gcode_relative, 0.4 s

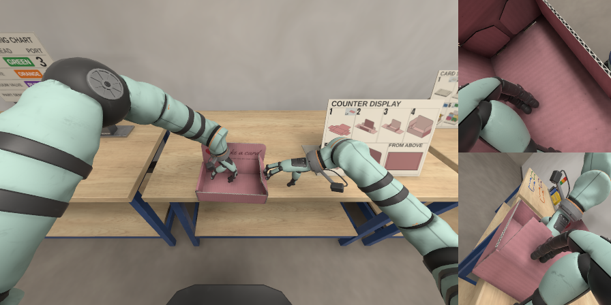R 443 -166 952, 6 23 -97, 24 94 24, 67, tips 13 1 104, 17 76 106, 3 83 104. L 495 29 889, -7 41 -91, -16 89 42, 59, tips 12 -3 104, 18 -75 106, 3 -76 105. Base. Head 0 37. Camera 141 -2 1375, 72 0 -70, 0 -100 0

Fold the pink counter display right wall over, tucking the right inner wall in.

T1 G91 G1 X2.9 Y6.9 Z1.1 A-1.5 B0.4 C1.4 S80.6
T1 M100 (thumb) -0.9 -31.3 -3.7
T1 M100 (index) 0.2 28.3 -5.6
T1 M100 (middle) -0.1 21.0 -3.6
T2 G91 G1 X0.0 Y0.0 Z0.0 A0.0 B0.0 C0.0 S67.8
